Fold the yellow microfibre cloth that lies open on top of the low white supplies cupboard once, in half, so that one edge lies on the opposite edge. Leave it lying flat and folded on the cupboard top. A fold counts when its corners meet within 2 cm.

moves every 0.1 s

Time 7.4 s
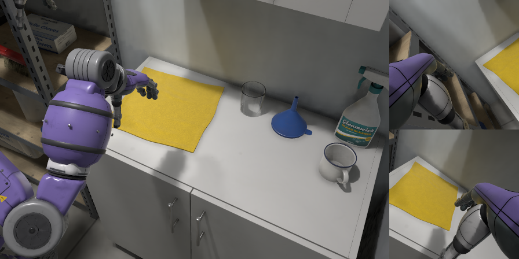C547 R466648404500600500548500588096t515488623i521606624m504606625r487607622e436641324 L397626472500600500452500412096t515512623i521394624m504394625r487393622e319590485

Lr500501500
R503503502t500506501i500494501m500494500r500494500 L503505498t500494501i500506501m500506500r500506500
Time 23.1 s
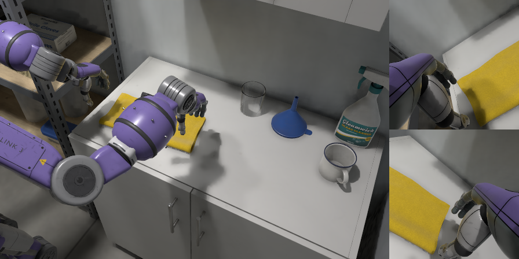C547 R499685428500600500537500593063t515508624i521585626m504585625r487586621e447642347 L429685457507600505457507410062t515492624i521414625m504414625r488414621e347625464

hold
hold
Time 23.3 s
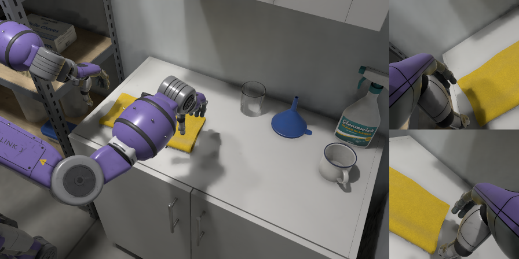C547 R499685428500600500537500593063t515508624i521585626m504585625r487586621e447642347 L429685457507600505457507410062t515492624i521414625m504414625r488414621e347625464

done
